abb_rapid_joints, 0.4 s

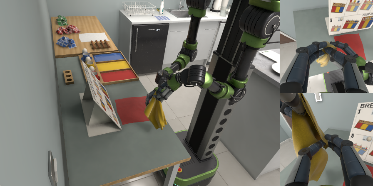R joints -31 -13 101 81 -40 12, 489 103 1005, 85 49 -17, 50 -87 -1, 0, tips 0 -7 146, 12 4 147, -12 6 148. L joints 5 -10 134 52 -99 74, 473 137 1082, 61 -19 -77, -29 -96 0, 0, tips 0 4 141, 12 -6 144, -12 -8 145. Torso joints 726. Base. Camera 887 827 1685, -34 -73 -60, -93 36 8
T_ROB_R: MoveAbsJ [-30.9,-12.7,100.6,80.9,-39.8,12.4], vmax, fine, tool0;
T_ROB_R: g_MoveTo 0.0;
T_ROB_R: Set_thumb [0.0,-7.1,146.4];
T_ROB_R: Set_index [11.5,3.7,146.9];
T_ROB_R: Set_middle [-11.5,5.5,148.4];
T_ROB_L: MoveAbsJ [5.2,-9.8,134.4,52.1,-99.2,73.8], vmax, fine, tool0;
T_ROB_L: g_MoveTo 0.0;
T_ROB_L: Set_thumb [0.0,3.8,140.9];
T_ROB_L: Set_index [11.5,-6.4,143.6];
T_ROB_L: Set_middle [-11.5,-7.6,144.7];
Set_torso [725.7];
Set_base [0.0,0.0,0.0];

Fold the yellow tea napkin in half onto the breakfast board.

T_ROB_R: MoveAbsJ [-30.1,-12.8,101.8,78.6,-41.2,15.3], vmax, fine, tool0;
T_ROB_R: g_MoveTo 0.5;
T_ROB_R: Set_thumb [0.0,21.4,128.9];
T_ROB_R: Set_index [11.5,-16.5,135.7];
T_ROB_R: Set_middle [-11.5,-18.7,134.6];
T_ROB_L: MoveAbsJ [5.2,-9.8,134.5,52.3,-99.6,73.8], vmax, fine, tool0;
T_ROB_L: Set_thumb [0.0,-10.3,132.9];
T_ROB_L: Set_index [11.5,5.6,137.8];
T_ROB_L: Set_middle [-11.5,6.6,138.1];
